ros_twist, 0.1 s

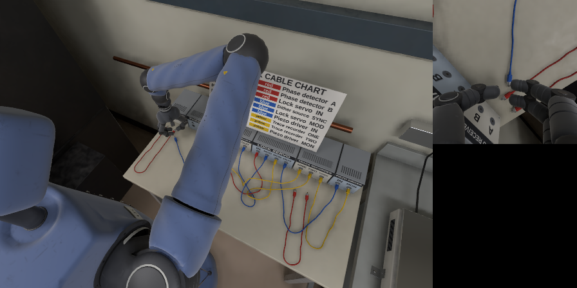R 610 206 74, 0 -2 -100, -76 65 -1, 16, tips 0 -20 158, 15 19 160, -15 19 160. Base. Camera 135 -369 1001, 45 31 -84, 47 -88 -7

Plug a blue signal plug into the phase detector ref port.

twist: {linear: {x: -0.005, y: 0.027, z: 0.001}, angular: {x: 0.00, y: 0.00, z: 0.00}}
gripper: {position: 0.016}
thumb: {thumb_x: 0.000, thumb_y: 0.000, thumb_z: 0.000}
index: {index_x: 0.000, index_y: 0.000, index_z: 0.000}
middle: {middle_x: 0.000, middle_y: 0.000, middle_z: 0.000}
cmd_vel: {linear: {x: 0.000, y: 0.000}, angular: {z: 0.00}}
